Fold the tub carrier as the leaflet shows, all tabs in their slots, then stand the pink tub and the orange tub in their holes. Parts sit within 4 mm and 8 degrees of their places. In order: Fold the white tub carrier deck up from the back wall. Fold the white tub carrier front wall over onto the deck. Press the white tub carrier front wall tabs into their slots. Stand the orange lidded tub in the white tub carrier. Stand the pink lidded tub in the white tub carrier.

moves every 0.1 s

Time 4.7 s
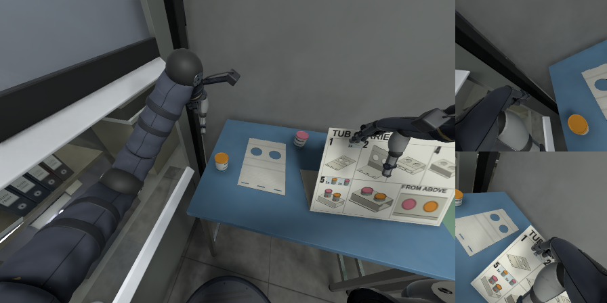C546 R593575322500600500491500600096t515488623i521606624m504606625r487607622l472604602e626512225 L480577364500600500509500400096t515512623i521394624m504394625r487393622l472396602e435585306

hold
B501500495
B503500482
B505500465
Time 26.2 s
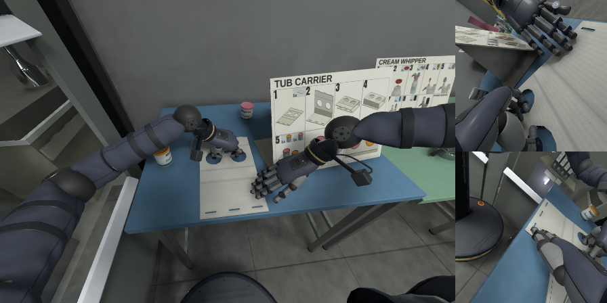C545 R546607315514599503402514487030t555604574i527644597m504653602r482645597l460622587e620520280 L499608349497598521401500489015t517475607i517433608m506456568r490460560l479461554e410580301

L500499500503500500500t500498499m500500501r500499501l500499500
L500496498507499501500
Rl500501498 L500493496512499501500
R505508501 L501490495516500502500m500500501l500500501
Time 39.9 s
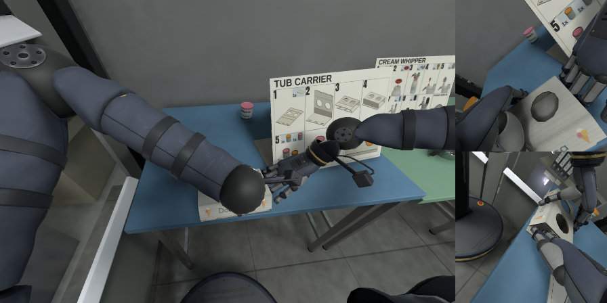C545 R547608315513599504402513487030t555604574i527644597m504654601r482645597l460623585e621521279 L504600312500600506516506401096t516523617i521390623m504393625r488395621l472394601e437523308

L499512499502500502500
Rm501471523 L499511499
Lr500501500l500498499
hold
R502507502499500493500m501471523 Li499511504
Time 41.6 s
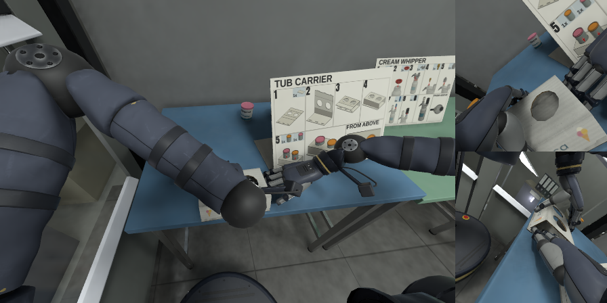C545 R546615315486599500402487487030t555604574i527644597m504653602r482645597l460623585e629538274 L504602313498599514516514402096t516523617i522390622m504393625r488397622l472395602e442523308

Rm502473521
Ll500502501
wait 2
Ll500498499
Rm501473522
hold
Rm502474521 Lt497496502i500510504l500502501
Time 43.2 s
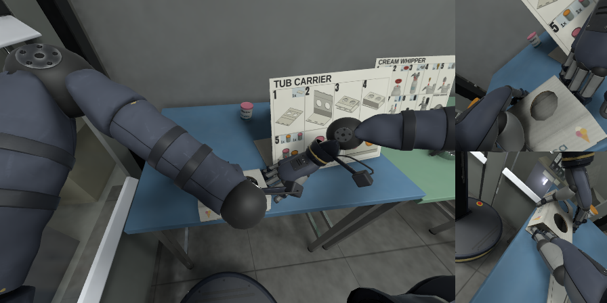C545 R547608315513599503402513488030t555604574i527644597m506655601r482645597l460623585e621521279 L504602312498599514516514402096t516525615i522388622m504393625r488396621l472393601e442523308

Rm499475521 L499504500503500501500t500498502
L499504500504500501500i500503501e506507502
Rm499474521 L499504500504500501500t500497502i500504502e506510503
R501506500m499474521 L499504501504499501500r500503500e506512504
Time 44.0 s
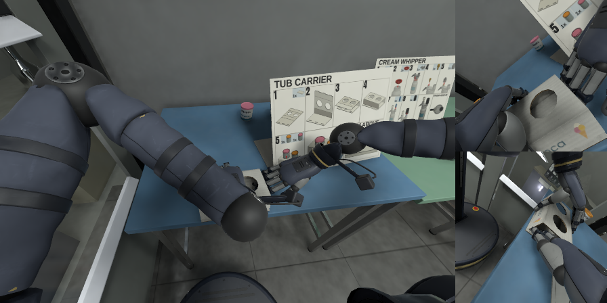C545 R547611315502600502401502487030t555604574i527644597m504653602r482645597l460623585e625529277 L504603312497598521516521404096t516523617i522389622m504393625r488396621l472394601e443529310

R504520501498500506500 Lt497497501r500504501
R503519501498500505500m499476519 Li499506502
R503515501498500501500 L499502502500500501500t499493503i499510504m500501500l500503502
Rm500476519 Lt500479507i499516505m500506501r500505501l500505503
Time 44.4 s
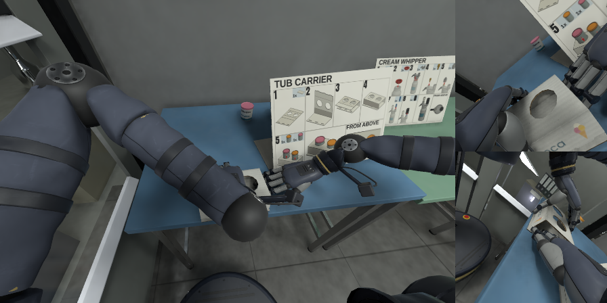C545 R546615315487599499402487487030t555604574i527644597m503654602r482645597l460623585e629538274 L504603313496598522515522404096t515522617i522389622m504393625r488396621l472395602e444529310

Lt501464508i499524506m500511501r500507501
Lt501464506i499528506m500511501r500508502
Rm501476519 Lt500474504i499523506m500508501r499506501
Lt500488502i499517505m500504501r499505501
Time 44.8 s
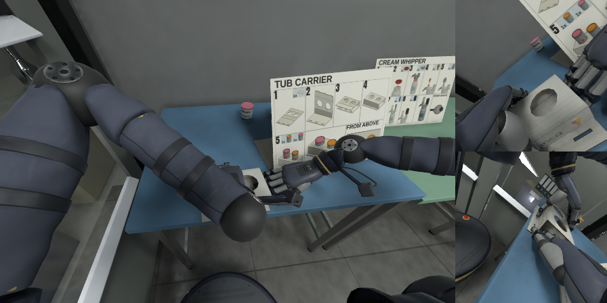C545 R546615315486599499402486487030t555604574i527644597m504653602r482645597l460623585e630538274 L504602313497598522515522404096t515507623i522392623m504397625r488396621l473398604e443529310

Lt499499500i499513504m500501500r499504501l500499500
Lt499506498i499511504m500499500r500503501
Lt499510497i499510504m500498500
Lt499510497i499508503r500502501l499498499
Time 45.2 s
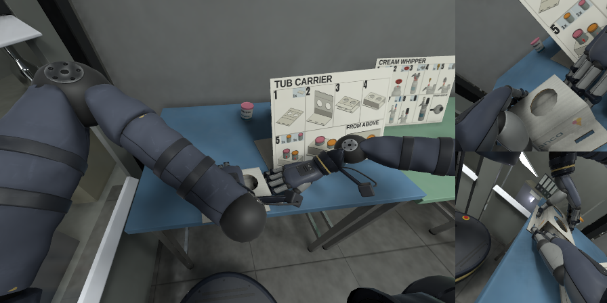C545 R546615315486599499402486487030t555604574i527644597m504653602r482645597l460623585e629538274 L504602313497597523515523404096t516509622i522389622m504397625r488396621l473399604e443529310

Rm500476520 Lt499508497m500498499r500503501l499499500
R503508501 Lt498507498i500509503
Lr500502500
hold
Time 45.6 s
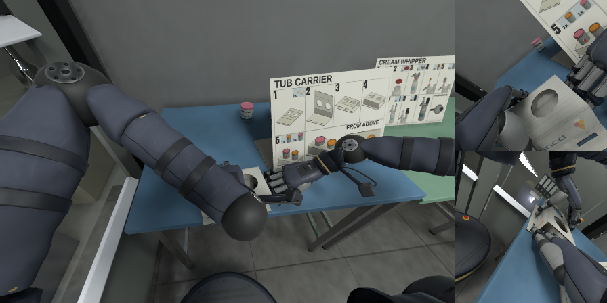C545 R546615315486599499402486487030t555604574i527644597m506653602r482645597l460623585e629538274 L504602314496597523516523404096t516516620i522390622m504395625r488397622l472398604e444529309

Rm498476520
Li500507502
hold
hold
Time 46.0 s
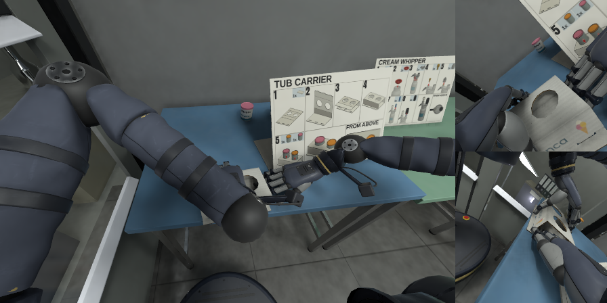C545 R546615315486599499402486487030t555604574i527644597m505653602r482645597l460623585e629538274 L504602313496597523516523404096t516521618i521391623m504394625r488398622l472398604e444529310

L500503501499500501500e499506502
Rm498476520 L500503500500500501500e499510503
L500503500501500501500e501511503
L500503500502500501500e502510503
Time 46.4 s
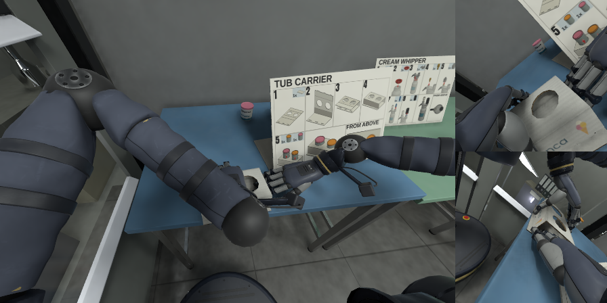C545 R546615315486599499402486487030t555604574i527644597m505653602r482645597l460623585e629538274 L504602313496597525516525405096t516522618i521392623m504394625r488398622l472398604e444531310

Le501507502
hold
hold
Lt497497501i501505502e497506502
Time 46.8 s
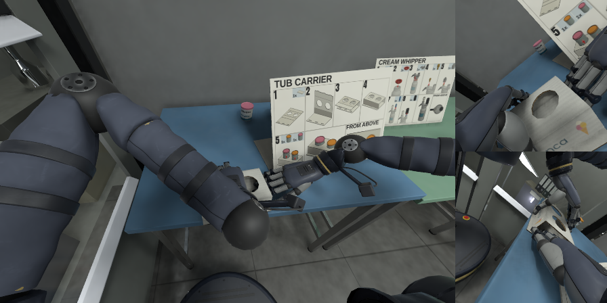C545 R546615315486599499402486487030t555604574i527644597m505653602r482645597l460623585e629538274 L504602313496596527516527405096t516522618i521392623m504394625r488398622l472398604e445533311

L499503502500500501500e496510503
L499504502501500501500e498511503
L499504502502500501500e501511502
L499505502503500502500i500503501e502512503
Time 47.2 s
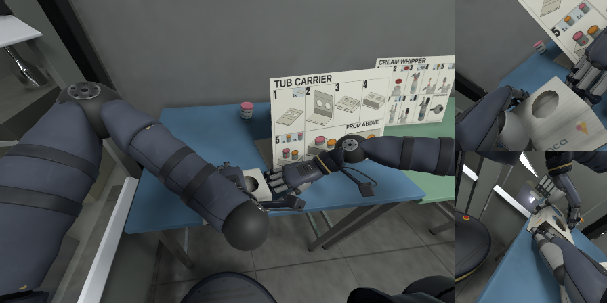C545 R546615315486599499402486487030t555604574i527644597m505653602r482645597l460623585e629538274 L504602313496596528516528405096t515522618i522393624m504394625r488398622l472398604e444537312

L499506501504501502500e505512502
Le505508501
Rm498477520 Lt500495502i499503501
L499507502
L499507502503500502500
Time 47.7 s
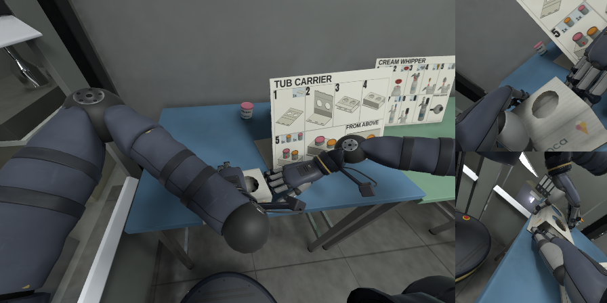C545 R546615315486599499402486487030t555604574i527644597m504654602r482645597l460623585e629538274 L504602313496596529515529405096t515522618i521394624m504394625r488398622l472398604e443539312

Rm498478519
hold
hold
Rm498478518 L499506503501500501500
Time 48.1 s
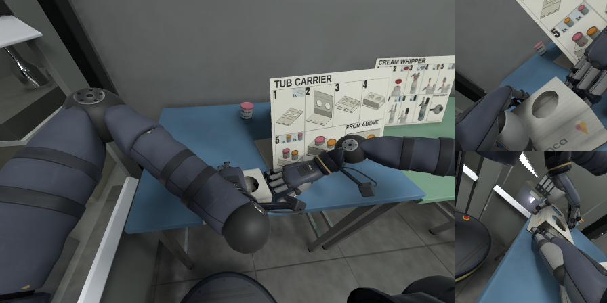C545 R546615315486599499402486487030t555604574i527644597m504654602r482645597l460623585e629538274 L504602313495596528515529405096t515521618i521394624m504394625r488398622l472398604e444539312

L499504503499500501500
L499503504499500501500e499497500
Rm498477519 L499502504499500501500e500491499
Le502488498
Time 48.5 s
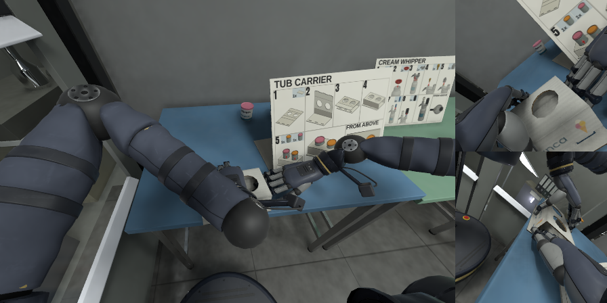C545 R546615315486599499402486486030t555604574i527644597m504653602r482645597l460623585e629538274 L504602313495596526515527405096t516520619i521393624m504394625r488398622l472398604e443538312

L499502503
Lt498498500i500505501e501495499
hold
Rm498477518
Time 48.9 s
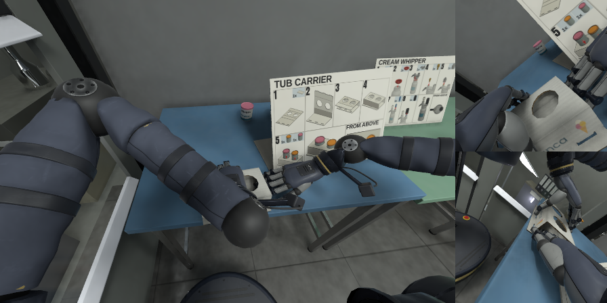C545 R546615315486599499402486486030t555604574i527644597m504653602r482645597l460623585e629538274 L504602313495596527515527405096t516521618i521393624m504394625r488398622l472398604e443535311

L500503502499500500500
hold
hold
Rm499476519 L500503501
L500503500
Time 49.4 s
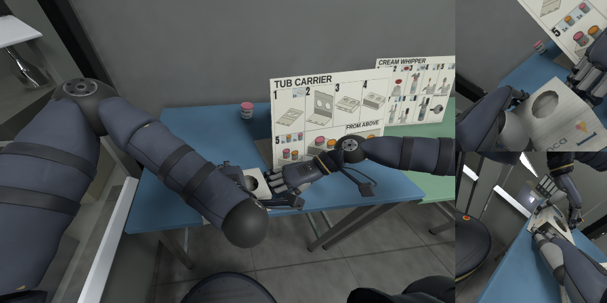C545 R546615315486599499402486486030t555604574i527644597m504653602r482645597l460623585e629538274 L504602313496596527515527405096t515521618i521393624m504394625r488398622l472398604e443535311

L499503500500500501500
L499504500501500501500e503509501
Rm498476520 L500505500502500501500e501513503
L499506501502500501500e502514502
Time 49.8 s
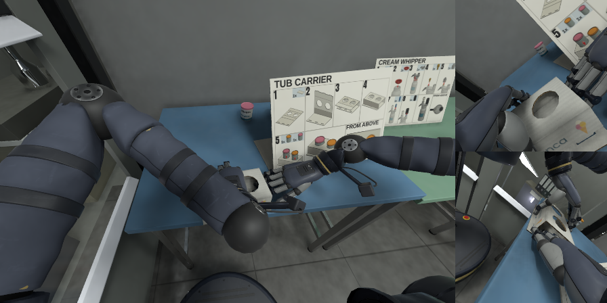C545 R546615315486599499402486486030t555604574i527644597m504653602r482645597l460623585e629538274 L504601313495595529515530406096t515520618i521394624m504394625r488398622l472398604e444537312

L499507501502500502500e503510502
Rm498477520
Lt500496502i499502501
hold
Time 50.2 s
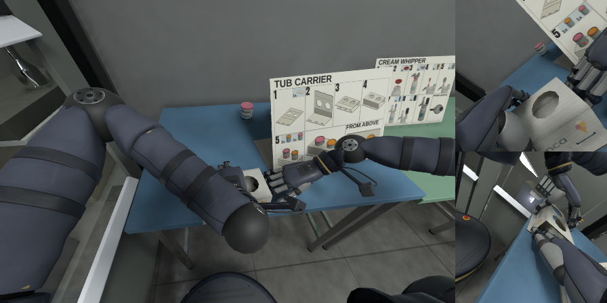C545 R546615315486599499402486486030t555604574i527644597m504654602r482645597l460623585e629538274 L504601313495595529515530406096t515520618i521395624m504394625r488398622l472398604e444539312

R503507502m499477519
R508502503 L499507502
R514496504
R521494505
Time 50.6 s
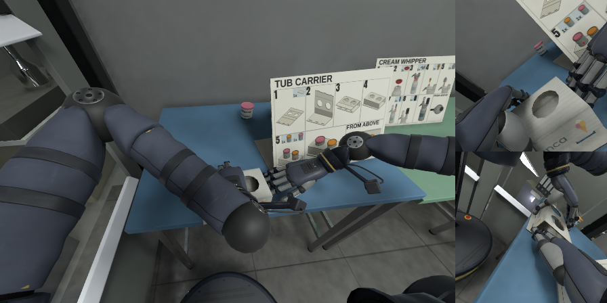C545 R550613315488599499402488487027t555604574i527644597m504648608r482645597l460623585e630538272 L504601313495596529515529405096t515520619i521394624m504394625r488398622l472398604e444539312

R525494504500500494500m499480515
R525487501500500494500m500485511
R522477499500500494500m500493505
R514472497500500495500m501500500
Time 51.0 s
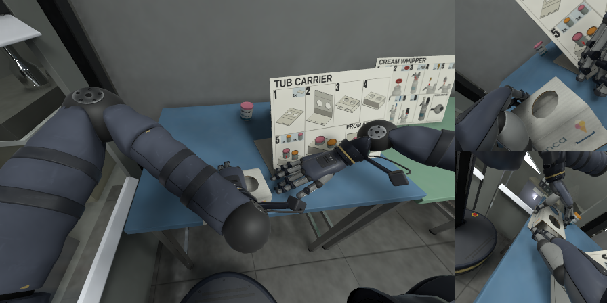C545 R559605315493600500401493487020t555604574i527644597m503633619r482645597l460623585e634541263 L504601313495596529515529405096t515520618i521394624m504394625r488398622l472398604e443539312

R505471495500500496500m501514489
R494475493500500496500m501518484
R484481492m501514487
R478492493m500508492
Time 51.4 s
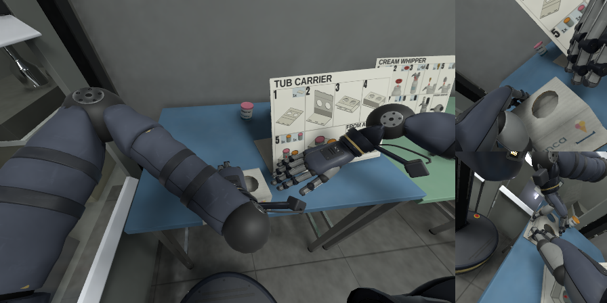C545 R556595312498600500401498487029t555604574i527644597m504651604r482645597l460623585e634539261 L504601313495596529515529406096t515520618i521394624m504394625r488398622l472398604e443539312

R477502494
R484507496
R493509499500500500500
R498509500
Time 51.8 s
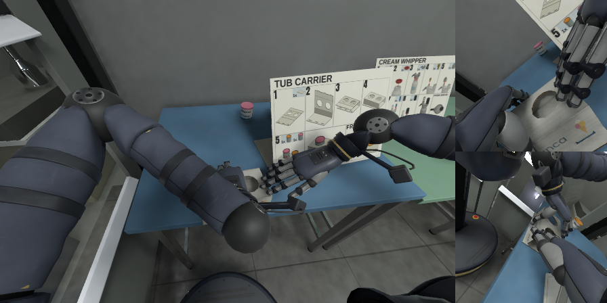C545 R550598310498600500401498487030t555604574i527644597m504653602r482645597l460623585e632534265 L504601313495596529515529406096t515520618i521394624m504394625r488398622l472398604e444539312

R500507501
R500507501
R500507501
R500508501m500499502 Li500506502m500503501l500501501
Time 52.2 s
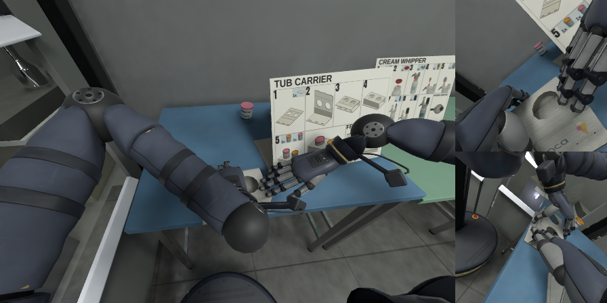C545 R550601310497600500401497487031t555604574i527644597m504655600r482645597l460623585e632535266 L504601313495596529515529406096t515520618i521394624m504394625r488398622l472398604e443539312

R500508501 Lt500494502l500502501
Rm500497504
Ri500501499
Rm499495505r500499501 Ll500499500
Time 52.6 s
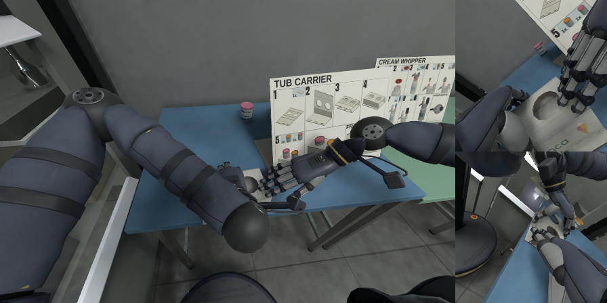C545 R550602310496600500401496487032t555604574i527644596m505656599r482645597l460623585e632536266 L504601313495596529515529406096t515519619i521395624m504397626r488398622l472402606e443539312

Rm499495505
Ri500499501m499495506
R500498501m499495505 L499506502501500501500
R500493501i500499501m499495506 L499504502499500501500t500496501i500504501
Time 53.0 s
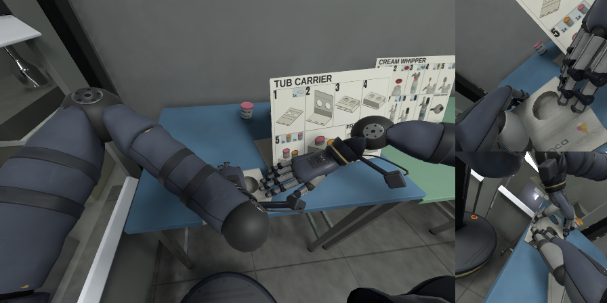C545 R550601310496600500401496487030t555604574i527644597m504654601r482645597l460623585e632536266 L504601312495596527515528405096t515519619i521394624m504397626r488398622l472401605e443539312

R500490501m499495506 L499502502499500501500t500499500i500502500e499496500
R501489500m499496504 L499499502t500502499i500501500m500499500r500499500e503490498
R506489501m500501500 L500490502t499503499i500498499m500497500r500497500l500498499e502478496
R513490503m501503497 L500478501501499500500t499503499i500496498m500496500r500496500l500497499e502466492
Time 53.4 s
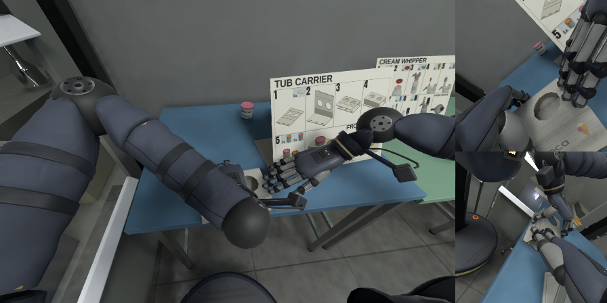C546 R551597310498600500401498486028t555604574i527644597m504651605r482645598l460623585e632535264 L504600313495596527515527405096t515522618i521396625m504396626r488397622l472400605e443535311

R520488504 L500466502503499500500t500504498i500492497m500495499r500495499l500496498e502451485
R523487504m500502497 L499461504503497501500t500509495i500483491m500488492r500483490l500488491e503444478
R521489504m500503497 L498468512502491501500t499506496i500485491m500488492l500487491e503462483
R516492504 L498479521501486501500t500501499i500489493m500489493r500489493e502492496
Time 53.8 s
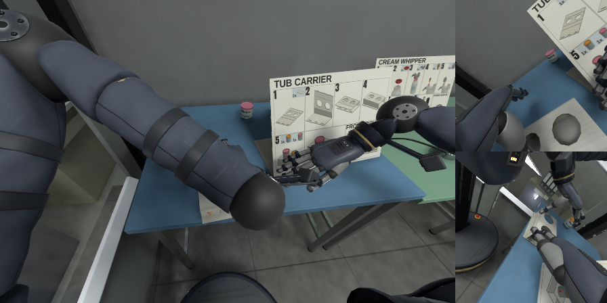C545 R561591312497600500401497487030t555604574i527644597m504653603r482645598l460623585e635541259 L503584317491595530524531408096t514530613i521383619m504383618r488380613l473389597e444515304

R508496503 L497489522500485501500i501492494e501512506
R502499502m500501498 L497494518500488500500t501498501i501493495m500497498l499495496e501512506
R500500500 L498497509i501495495l499496496
Rm500499500 L499499502501498500500i500496496
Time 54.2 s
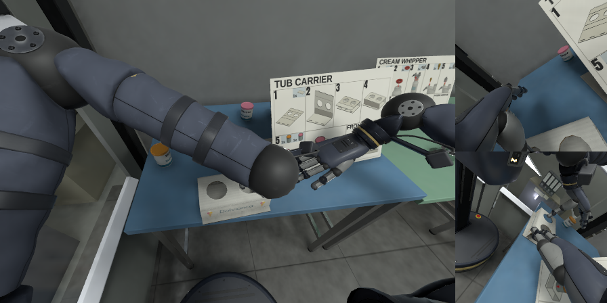C546 R562591313498600500401498487030t555604574i527644597m504654601r482645598l460623585e635542258 L502582322487595528536531412096t515527615i521378616m504379616r487379613l472384593e444518305

Rm500499501
Li500502500
hold
hold
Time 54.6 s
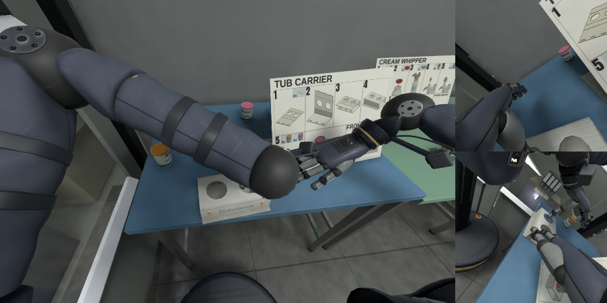C546 R562591313498600500401498487030t555604574i527644597m504653602r482645598l460623585e635542258 L502582323487595529536532412096t515527615i521379615m504379616r487379613l472385594e444519305

L500500499
L500500498
hold
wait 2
Li500501501
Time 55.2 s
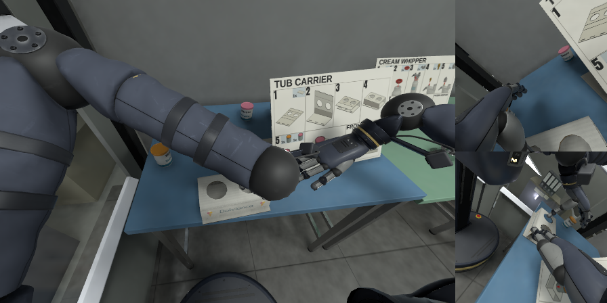C546 R562591313498600500401498487030t555604574i527644597m504653602r482645598l460623585e635542258 L502582322487595529536532412096t515527615i521379615m504379616r487379613l472385594e445519305

Lt500497502i501504504m501502502r500508503l500499499
Lt501492505i502509507m501507505r500543503l501519511
Lt501488507i502514508m502512507r501573479l504555508
Lt500488506m502512507r502566455l506572481
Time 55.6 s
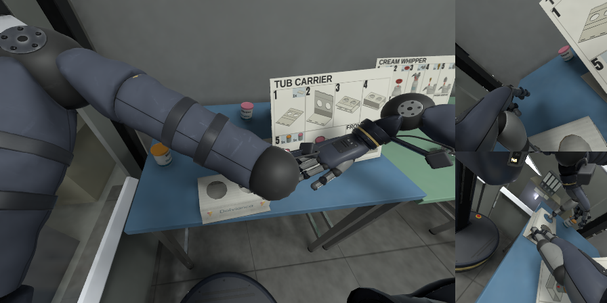C546 R562591313498600500401498487030t555604574i527644597m504653602r482645598l460623585e635542258 L502582322487595529536532412096t516518620i523390623m505388622r489441605l475426609e445519305

Lt500492504r501535457l505553453
Lt499496502r501509474
Lr501501493l500500482
Lr501500498l501500497
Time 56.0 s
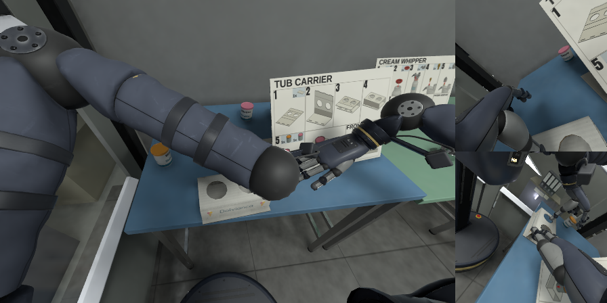C546 R562591313498600500401498487030t555604574i527644597m504653602r482645598l460623585e635542258 L502582322487595529536532412096t515513623i523394624m506393625r490460569l478461562e445519305

L498499499499498500500t500499500i500501500m500502500r500500498l501500498
L495499498499493499500r500500498
L491499496499489498500t500497501i500502501m500503500r500500498
L489498494499485497500l500500499
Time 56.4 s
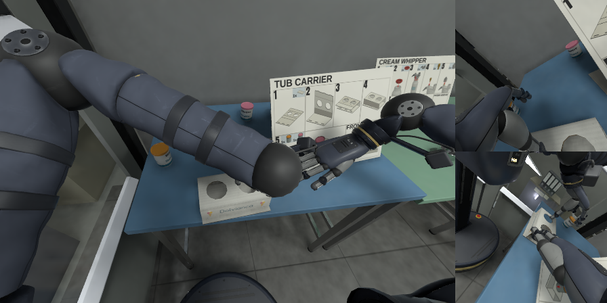C546 R562591313498600500401498487030t555604574i527644597m504653602r482645598l460623585e635542258 L499581321486596526547530417096t515510624i523395624m506396625r490460567l479461560e445519306

L486497495499483496500t500497501i500503501m500503500r500500499e499496498
L484497496498483496500e497490495
L483497498498483497500t500496501i500503501m500502501e495488494
L483498499498482497500t500491502i500505501m500505501r500499498l500499498e495487493
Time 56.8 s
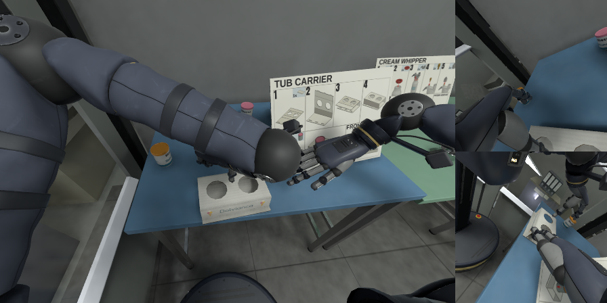C546 R562591313498600500401498487030t555604574i527644597m504653602r482645598l460623585e635542258 L494580319485597521566525429095t515508624i523398625m506398625r490460566l479461560e443516304

L482498501498482496500t500497501i500502501m500502501r500500499l500499500e494485492
L481498502499483496500t500490502i500505501m500506500r500500498l500500499e492484491
L480498504499483497500t500502499i500500499m500500499r500500501l500501501e491485491
L479498506498483497500t500490501i500505501m500506500r500500499l500500499e490486491
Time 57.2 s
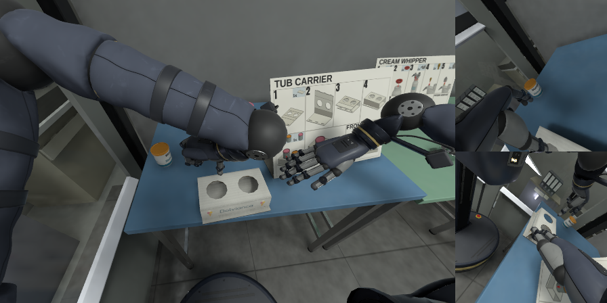C546 R562591313498600500401498487030t555604574i527644597m504653602r482645598l460623585e635542258 L484580320486598514585519452083t515500626i523403626m506403625r490460565l479461559e440510301

L478498508498483496500t500505498i501498499m500502500r500500501l500500501e488486490
L477498509498483496500t500503499i500499499m500501500e488487490
L476498511498482497500t500493500i500504500m500505499r500500499l501500500e489489491
L475498512498482497500t500500499i500500499m500501499r500500501l501500500e489490491
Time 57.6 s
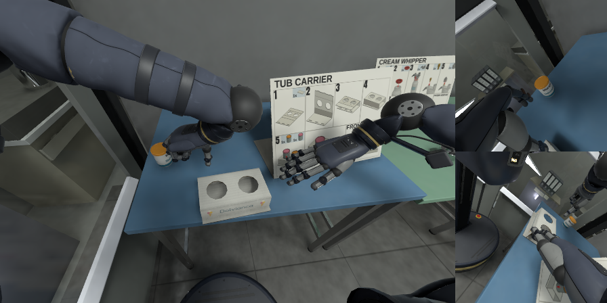C546 R562591313498600500401498487030t555604574i527644597m504653602r482645598l460623585e635542258 L476579324488599509595514472080t515500625i523404626m506406625r490460565l479461559e435504297

L474499514499483496500t500499499i500503499m500502500e486494493
L472499515499483496500t500502499i500502499r500500501e483500497
L470499518499483497500t500495500i500502500m500504500r500500499
L469500520498483497500t500499500i500501500m500501500r500499500
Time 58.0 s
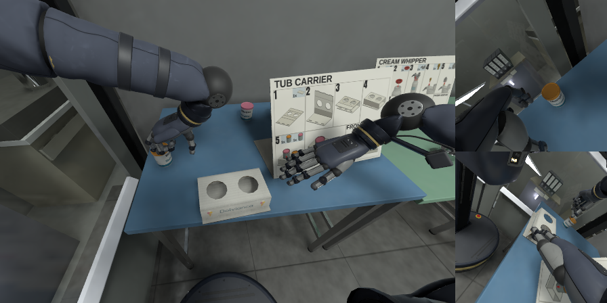C546 R562591313498600500401498487030t555604574i527644597m504653602r482645598l460623585e635542258 L462579331493600504600507501073t515496625i523407625m506410625r490460566l479461559e427504295

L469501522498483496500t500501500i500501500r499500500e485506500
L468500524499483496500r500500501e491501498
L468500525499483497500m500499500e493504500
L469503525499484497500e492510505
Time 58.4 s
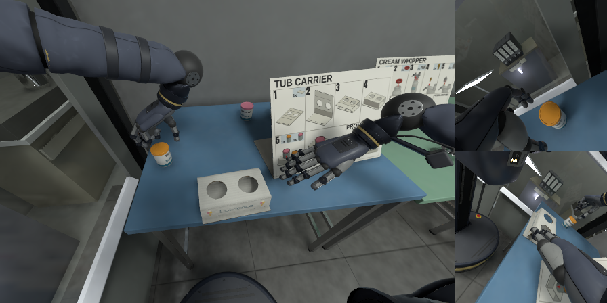C546 R562591313498600500401498487030t555604574i527644597m504653602r482645598l460623585e635542258 L449579342498600500596502527075t515498625i523408625m506409625r490460566l479461559e422506295

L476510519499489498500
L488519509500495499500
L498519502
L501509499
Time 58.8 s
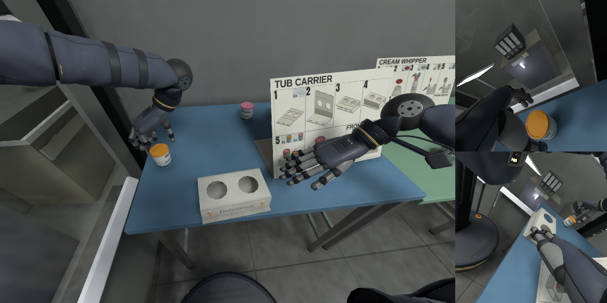C546 R562591313498600500401498487030t555604574i527644597m504653602r482645598l460623585e635542258 L444585346500600499594500534075t515498625i523408625m506408625r490460566l479461559e420511298

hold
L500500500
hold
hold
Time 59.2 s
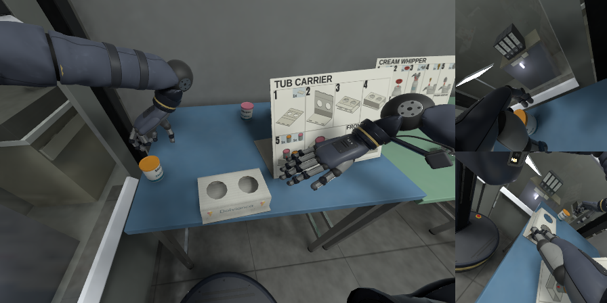C546 R562591313498600500401498487030t555604574i527644597m504653602r482645598l460623585e635542258 L444586346500600499594500534075t515498625i523408625m506408625r490460566l479461559e420511298

hold
L499497491
L497495483
L495495475500497500500
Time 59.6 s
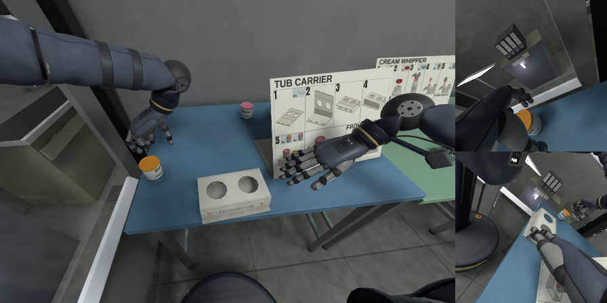C546 R562591313498600500401498487030t555604574i527644597m504653602r482645598l460623585e635542258 L444585342500600499594500533075t515498625i523408625m506408625r490460566l479461559e418510296

L494497471500494500500
L494499473500493500500
L495500479500494500500
L497501488e497496495
